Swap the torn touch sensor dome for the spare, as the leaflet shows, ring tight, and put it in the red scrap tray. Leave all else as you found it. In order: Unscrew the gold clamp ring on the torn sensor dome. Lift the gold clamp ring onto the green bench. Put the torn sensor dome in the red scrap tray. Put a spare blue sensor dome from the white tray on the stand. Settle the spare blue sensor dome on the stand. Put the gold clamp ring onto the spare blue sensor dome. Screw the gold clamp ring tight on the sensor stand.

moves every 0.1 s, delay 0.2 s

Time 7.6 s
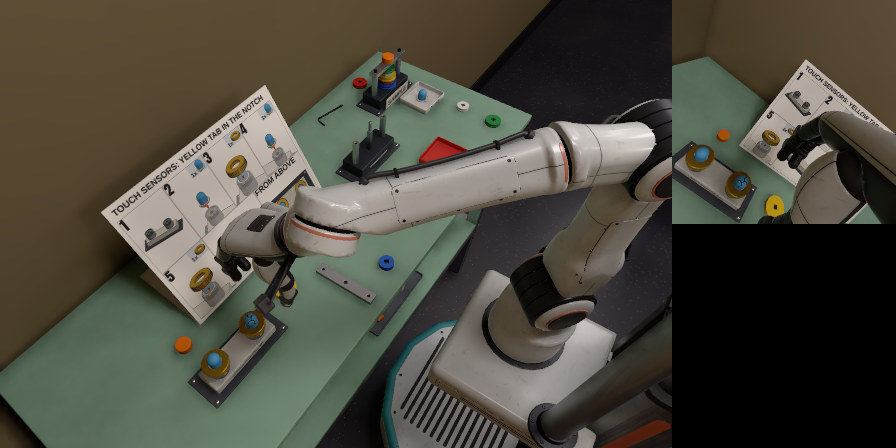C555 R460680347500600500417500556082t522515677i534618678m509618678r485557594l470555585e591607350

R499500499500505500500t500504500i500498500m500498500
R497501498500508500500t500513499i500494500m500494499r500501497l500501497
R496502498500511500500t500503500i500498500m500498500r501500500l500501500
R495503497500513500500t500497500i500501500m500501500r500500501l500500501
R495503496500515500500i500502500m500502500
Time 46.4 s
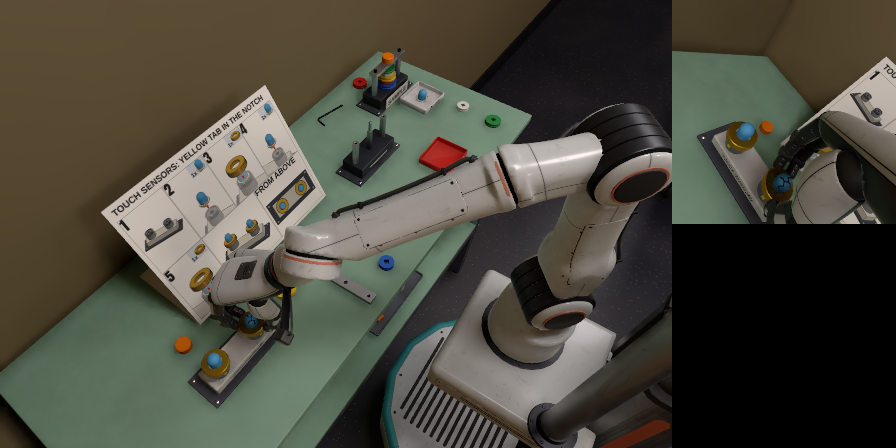C555 R451708343501600500402501519040t522536677i534598678m509597678r486561580l469560572e580607349

R501496500499481500500
R501496500499481500500
R502496500498480500500
R502496500498478500500
R501495500499477500500
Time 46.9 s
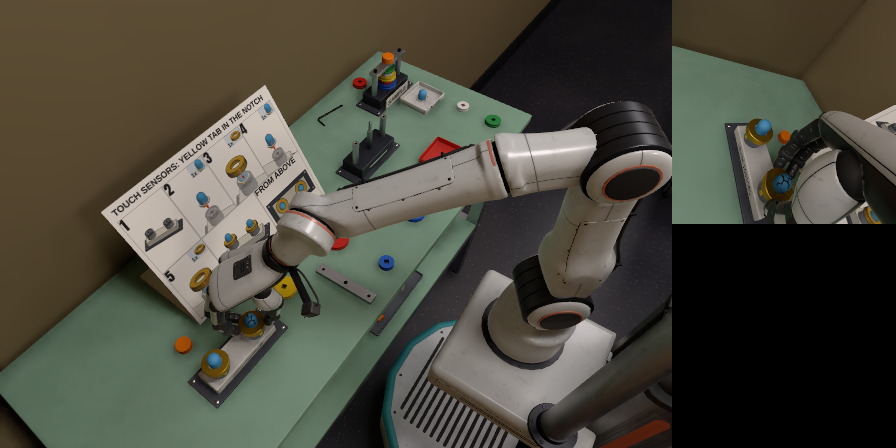C555 R450708343501600501402501479040t521536677i534598678m509597678r486561580l469560572e578608350

R501495500499475500500
R501495500498473500500
R501495500498471500500
R501495499499469500500
R501494499499468500500
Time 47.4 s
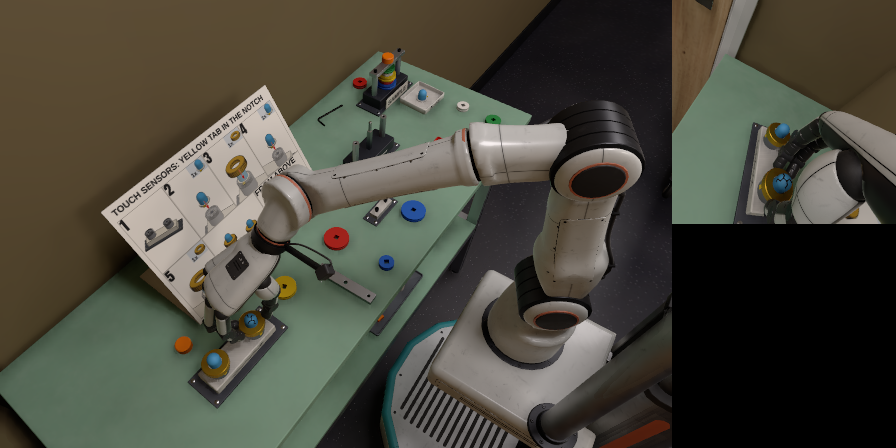C555 R450708343501600500423501437040t521536677i534598678m509597678r486561580l469560572e568610353

R501494500499468499500
R501494500499472499500
R501495500499479499500
R501495500499488499500
R501495500499495499500
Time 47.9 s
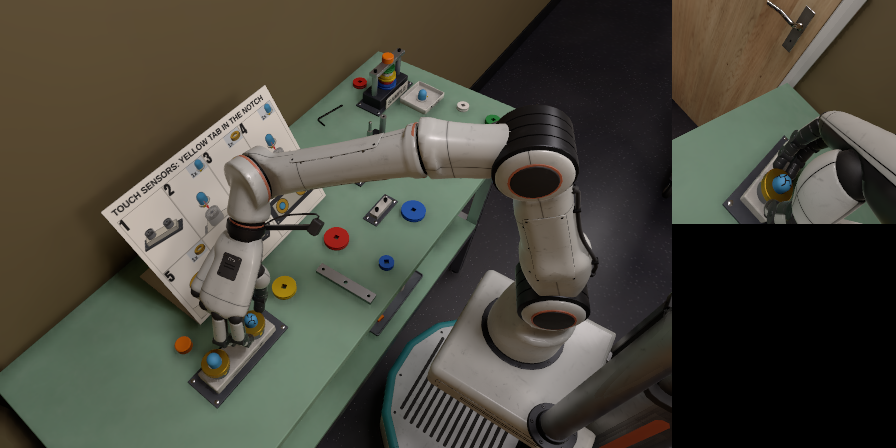C555 R450708342500600501468501405040t521535677i534598678m509597678r486561580l469560572e554615357

hold
R502496500
hold
hold
R501499500
hold
